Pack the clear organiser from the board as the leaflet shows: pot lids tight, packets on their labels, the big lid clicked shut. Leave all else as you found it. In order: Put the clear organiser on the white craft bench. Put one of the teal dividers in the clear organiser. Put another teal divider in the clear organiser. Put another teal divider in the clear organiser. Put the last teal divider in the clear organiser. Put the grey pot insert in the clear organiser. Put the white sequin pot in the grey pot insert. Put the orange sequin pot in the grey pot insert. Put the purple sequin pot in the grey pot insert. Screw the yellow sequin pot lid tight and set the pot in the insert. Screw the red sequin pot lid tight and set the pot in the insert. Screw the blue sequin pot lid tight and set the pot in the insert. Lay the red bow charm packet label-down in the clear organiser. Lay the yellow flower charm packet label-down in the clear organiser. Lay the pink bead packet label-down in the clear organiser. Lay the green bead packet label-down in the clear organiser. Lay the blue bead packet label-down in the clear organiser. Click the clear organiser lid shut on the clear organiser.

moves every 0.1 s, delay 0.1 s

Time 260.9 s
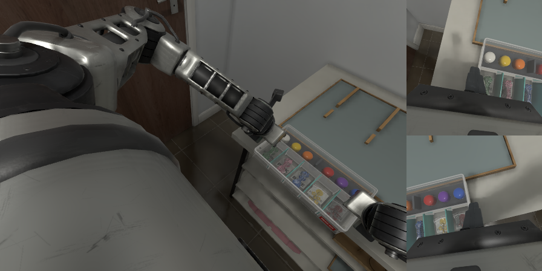C553 R601626281547582533559498420000e606538215 L554626343544582537562502421000e469548345 E550553

R494507506 L505508493
R494507506 L505508493
hold
hold
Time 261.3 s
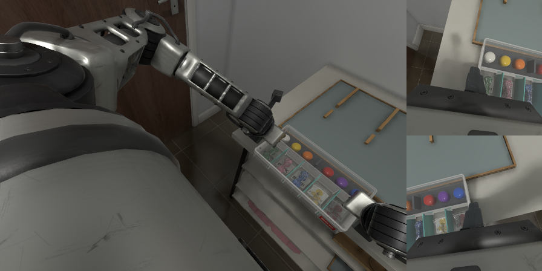C553 R601627282548581533559498419000e607539216 L554626343545581537562502421000e470549346 E550553

R495502504 L504503494
R497498502 L503499496e501496501
R500496498 L499497500e497493502
R504494494 L496494505
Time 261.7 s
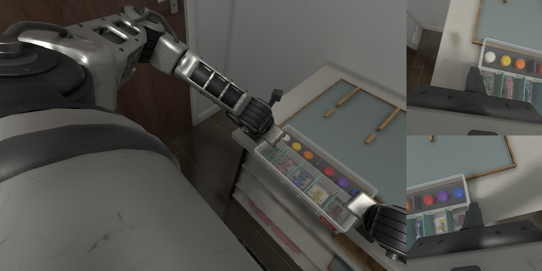C553 R601626281547582534560499420000e607538214 L554626342545582536561501421000e469548345 E550553

R506486492 L494486508
R505481493e505484489 L494481507
R503481496e503483494 L497481504
R502485498 L498485502
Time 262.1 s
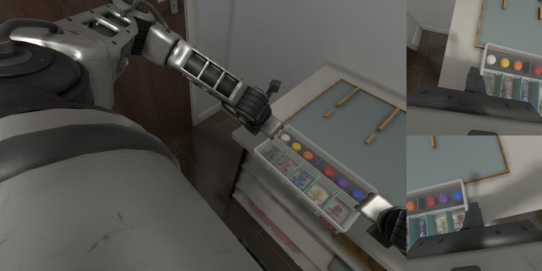C553 R603620278546582535561500421000e609534210 L552620345546582535561500420000e465545346 E550553

R501491499 L500491501
hold
hold
hold
hold
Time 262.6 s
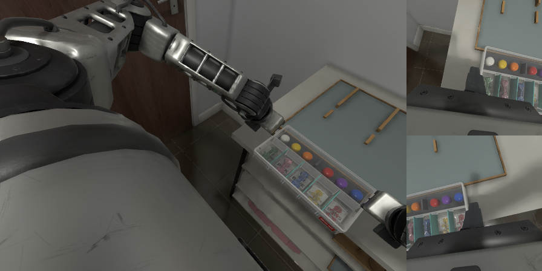C553 R603617278546582535561500420000e609531208 L552617345545582535561500420000e464543346 E550553

R501488498500500500540 L498488502500500500540
R503476496500500500540 L496475504500500500540
R505465494500500500540e503475485 L495465506500500500540
R505462493500500500529e502472484 L495462507500500500532
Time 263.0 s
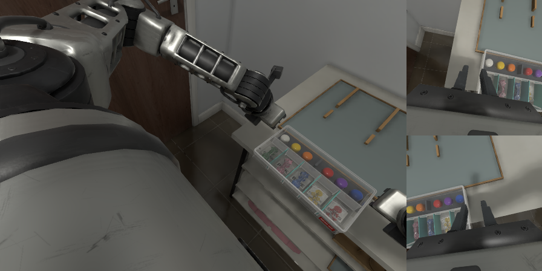C553 R604610277546582535561500420040e610528206 L550610347545582535561500420040e461540347 E550553

R504466494e501476484 L496467506
R503475496e500483489 L497475504
R502488498 L498487502
R501496500
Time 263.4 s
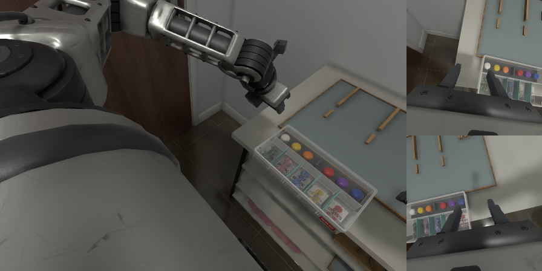C553 R605597275546582535561500421060e610518200 L549597349546582535560500420060e456534347 E550553

hold
R500500500
hold
hold
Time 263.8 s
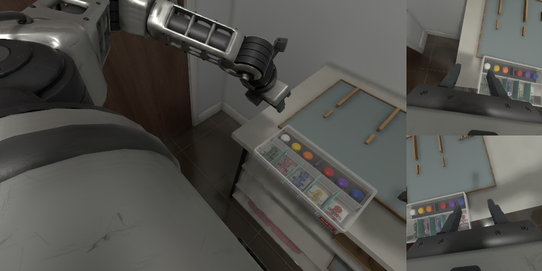C553 R605597274546582535561500421060e610517200 L549597349545582535561500420060e456534347 E550553

hold
hold
hold
hold
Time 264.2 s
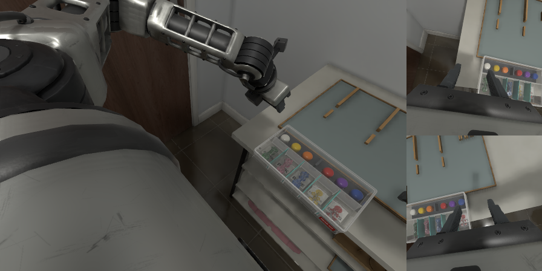C553 R605597274546582535561500420060e610517200 L549597349545582535561500420060e456534347 E550553

done
